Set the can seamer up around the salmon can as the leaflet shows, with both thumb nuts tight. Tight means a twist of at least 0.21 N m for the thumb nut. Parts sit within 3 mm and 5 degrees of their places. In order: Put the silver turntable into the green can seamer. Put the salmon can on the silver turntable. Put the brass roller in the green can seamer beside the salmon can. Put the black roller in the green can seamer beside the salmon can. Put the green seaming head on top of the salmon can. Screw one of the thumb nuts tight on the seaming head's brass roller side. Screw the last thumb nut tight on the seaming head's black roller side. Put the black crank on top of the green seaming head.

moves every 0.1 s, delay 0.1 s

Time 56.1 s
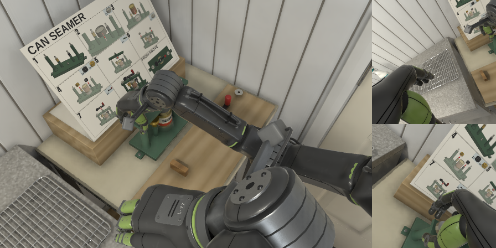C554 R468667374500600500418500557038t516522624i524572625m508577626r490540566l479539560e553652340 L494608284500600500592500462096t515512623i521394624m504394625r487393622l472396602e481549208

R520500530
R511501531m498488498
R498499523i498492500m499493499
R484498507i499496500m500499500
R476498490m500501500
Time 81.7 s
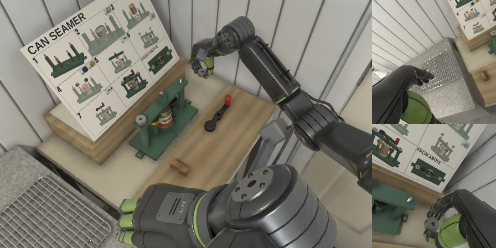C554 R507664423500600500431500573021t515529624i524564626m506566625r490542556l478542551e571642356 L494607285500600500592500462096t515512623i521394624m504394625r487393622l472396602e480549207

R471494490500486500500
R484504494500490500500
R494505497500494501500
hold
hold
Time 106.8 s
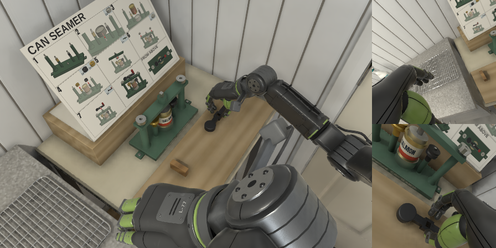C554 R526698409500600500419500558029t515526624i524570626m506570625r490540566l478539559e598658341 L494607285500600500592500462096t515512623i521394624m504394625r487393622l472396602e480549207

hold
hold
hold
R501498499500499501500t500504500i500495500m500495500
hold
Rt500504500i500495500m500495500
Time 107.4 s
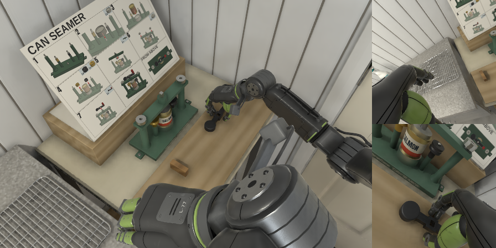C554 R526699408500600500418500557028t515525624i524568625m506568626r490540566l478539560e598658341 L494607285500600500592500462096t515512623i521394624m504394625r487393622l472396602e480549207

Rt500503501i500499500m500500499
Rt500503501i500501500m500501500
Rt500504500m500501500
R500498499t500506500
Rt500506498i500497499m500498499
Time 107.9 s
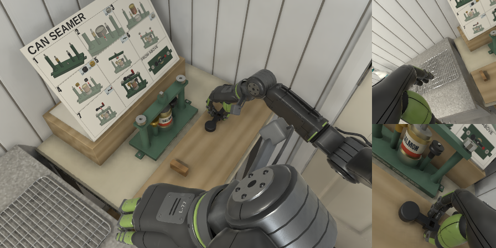C554 R526699408500600500418500557023t515529625i524567626m506567625r490540566l478539560e598658341 L494607285500600500592500462096t515512623i521394624m504394625r487393622l472396602e480549207

Rt501516495i499491498m500493497r500500498l501500498
Rt502525490i498486496m499488495r500500497
Rt503527489i498485496m499486495l501500497
Rr500500497l501500497
Rr500500497
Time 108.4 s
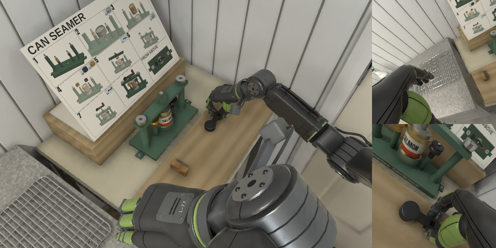C554 R526699409500600500418500557018t515532624i524565625m506566625r490540563l479539557e598658341 L494608285500600500592500462096t515512623i521394624m504394625r487393622l472396602e480549207

Ri498486495r500500497l500500498
R501492499r500500497l500500498
R500480498
R497467498r500500497l500501498
R493457497
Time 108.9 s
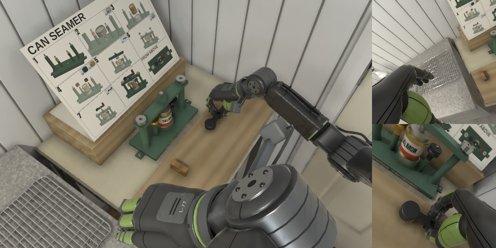C554 R525692408500600500418500557018t515532624i524565625m506566625r491540559l479539554e598657343 L494607285500600500592500462096t515512623i521394624m504394625r487393622l472396602e480549207

R486453496
R479455495r499501499l500501499
R473460494
R467464493e470490514
R463468492r500501499l500501499
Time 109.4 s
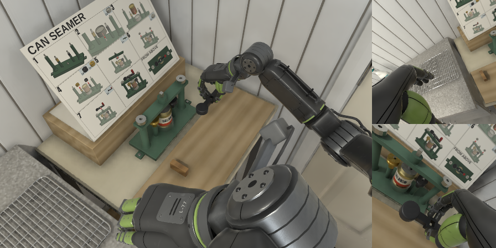C554 R515672406500600500418500557018t515532624i524565625m506566625r490541557l478541552e589651351 L494607285500600500592500462096t515512623i521394624m504394625r487393622l472396602e480550207

R461471491
R460472491
R460473491r500502499
R460475490
R461478490
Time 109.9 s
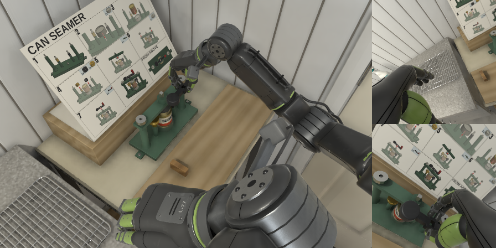C554 R491656402500600500418500558018t515532624i524565625m506566625r490543556l478542551e568643355 L494607285500600500592500462096t515512623i521394624m504394625r487393622l472396602e481549207

R468489492
R482505495
R494512497
R499506498
hold
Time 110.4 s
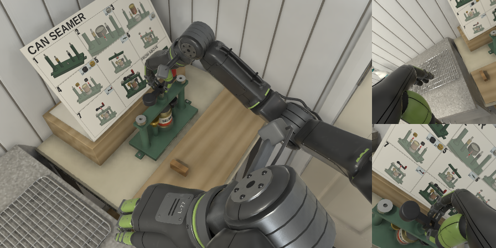C554 R481657400500600500418500557018t515532624i524565625m506566625r490543556l478542551e561642353 L494608285500600500592500462096t515512623i521394624m504394625r487393622l472396602e481549208

hold
hold
hold
hold
hold
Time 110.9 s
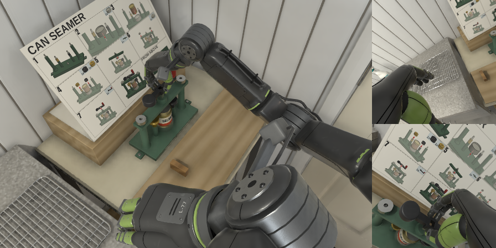C554 R481657399499600500418500557018t515532624i524565625m506566625r490543556l478542551e561642353 L494607285500600500592500462096t515512623i521394624m504394625r487393622l472396602e481549207

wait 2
R501498499501500499500
R501499499
R501501499
R501503498
R501503498
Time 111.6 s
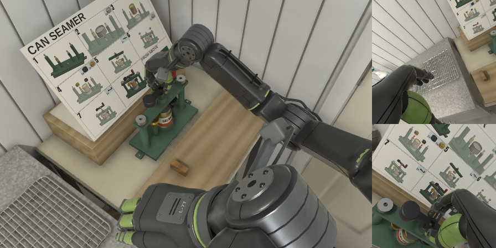C554 R481659400501600501418500557018t515532624i524565625m506566625r490543556l478542551e561643353 L494607285500600500592500462096t515512623i521394624m504394625r487393622l472396602e481549207

R501502498
R501502499
R501503499
R501503498
R501503498
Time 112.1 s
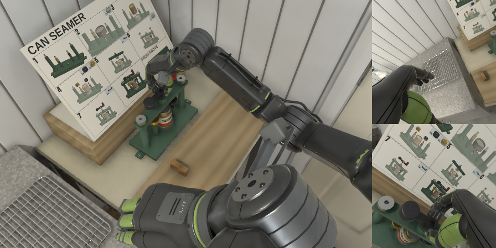C554 R481661400500600501418500557018t515532624i524565625m506566625r490543556l478542551e562644352 L494607285500600500592500462096t515512623i521394624m504394625r487393622l472396602e481549207

R501503498
R501503499
R501503499
hold
R500499498
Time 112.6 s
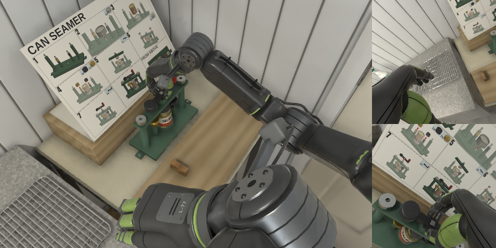C554 R481664400500600501418500557018t515532624i524565625m506566625r490543556l478542551e562645352 L494607285500600500592500462096t515512623i521394624m504394625r487393622l472396602e481549207

hold
hold
R501499499
Rt501513496i499493498m500493497
R501498498t500501500i500500501m500499500
R501497498t500498500i500502500m500502500
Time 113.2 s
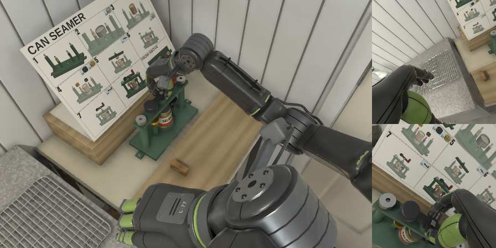C554 R481664400500600501418500557020t515531624i524566625m506566625r490543556l478542551e562645352 L494607285500600500592500462096t515512623i521394624m504394625r487393622l472396602e481549208

Rt500496500i500504500m500504500
R501490498t500488500i500510500m500510500r500499502l500499501
R501478498t500486500i500512500m500512500r500497503l500499503
R508472493t500490500i500506500m500506500r500498506l500499503
R522474483r500499504l501499505
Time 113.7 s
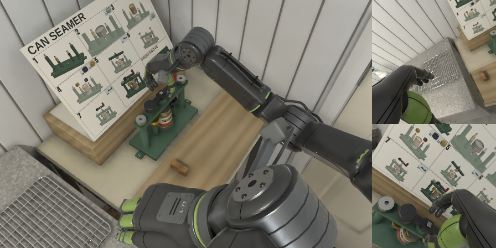C554 R483656399500600501418500557046t515518624i524578626m506578625r490540559l478541554e562643353 L494607285500600500592500462096t515512623i521394624m504394625r487393622l472396602e481549208

R534481475l500500503
R541487471r500500502l500500503
R542491469499499499500r500500502
R542492468r500500502l500500502
R537493472r500500502e526511492
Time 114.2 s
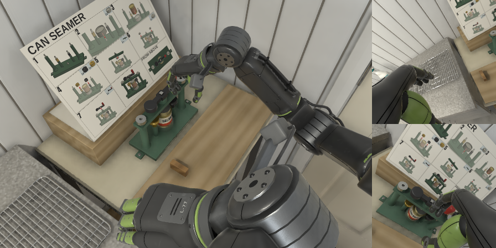C554 R503649384500600501418499557046t515516624i524577626m506577625r490541563l478540558e580648353 L494607285500600500592500462096t515512623i521394624m504394625r487393622l472396602e481549207

R529495478r500500502l501500501
R518497485r500500502l501499501
R508499493
R502499498
hold
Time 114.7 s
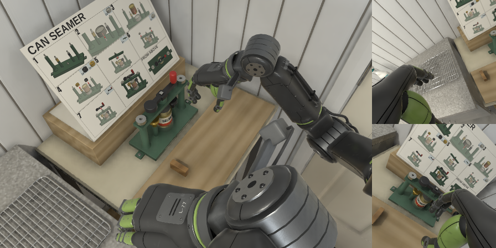C554 R512648378501600501418500557046t515516624i524577626m506577625r490540566l479539559e585651350 L494608285500600500592500462096t515512623i521394624m504394625r487393622l472396602e480549208

hold
hold
hold
hold
hold
